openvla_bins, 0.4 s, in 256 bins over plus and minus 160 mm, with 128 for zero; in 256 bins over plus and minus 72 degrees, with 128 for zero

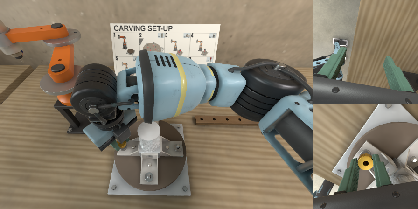R -104 109 399, 0 64 77, 66 -58 48, 25. L -480 128 233, -1 64 77, 2 -77 64, 68. Base. Head 0 50. Camera 468, 0 -64 -77

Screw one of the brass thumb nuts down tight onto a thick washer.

128 131 131 128 128 128 0 128 128 128 128 128 128 157 128 128 128 128 128
